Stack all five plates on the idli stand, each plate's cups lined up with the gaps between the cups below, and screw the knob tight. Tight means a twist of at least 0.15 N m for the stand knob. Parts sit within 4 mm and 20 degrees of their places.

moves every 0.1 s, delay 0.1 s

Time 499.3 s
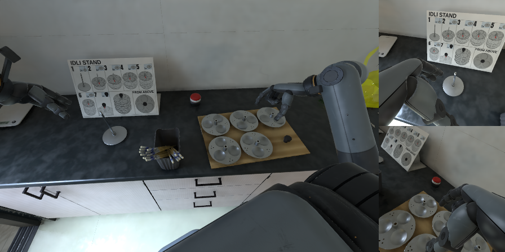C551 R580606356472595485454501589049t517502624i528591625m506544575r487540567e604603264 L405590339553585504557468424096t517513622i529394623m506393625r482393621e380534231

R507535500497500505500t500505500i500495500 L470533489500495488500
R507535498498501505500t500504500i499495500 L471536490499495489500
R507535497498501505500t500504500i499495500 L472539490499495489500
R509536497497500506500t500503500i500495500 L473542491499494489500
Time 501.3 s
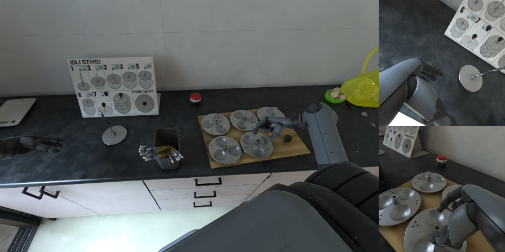C551 R587644354457586474454504589025t517518624i526575625m506544575r487540567e597610260 L379627330580559515552445435096t517513622i529394623m506393625r482393621e378559227

R500518500t500503500i500498500
R501515500t500508499i499493499m500500498r500500498
R500511500t500501500i500499500m500499500r500500499
R500508500m500500501r500500501
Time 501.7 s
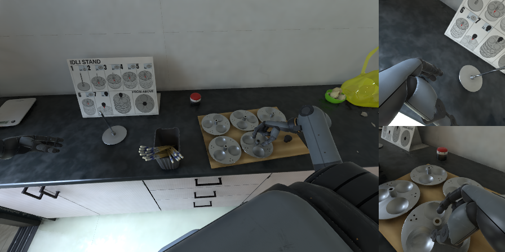C551 R587652354458586471455508589017t517524623i526570624m506544574r487540566e596610261 L379627330580559515552445435096t517513622i529394623m506393625r482393621e378559227

R500505499m500500501r500500501
hold
R500500500
hold
Rt500503500i500499500
Rt500506500i500496500
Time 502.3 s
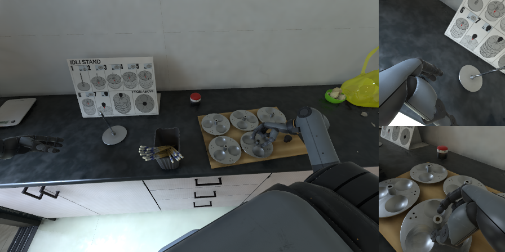C551 R587654354458586471455508589021t517521624i526572625m506544575r487540567e596611261 L379627330580559515552445435096t517513622i529394623m506393625r482393621e378559227

hold
Rt500505500i500496500
Rt500504500i500496500
Rt500504500i500496500
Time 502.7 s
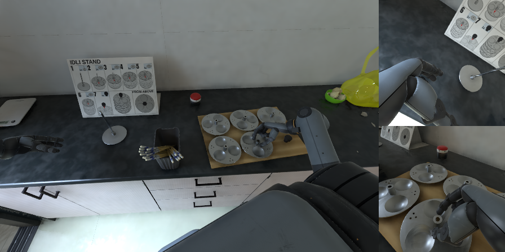C551 R587654354458586471455508589013t517527624i525568625m506544575r487540567e596611261 L379627330580559515552445435096t517513622i529394623m506393625r482393621e378559227

Rt500504500i500496500
Rt500504500i500496500
Rt500504500i500496500
Rt500499500i500495500
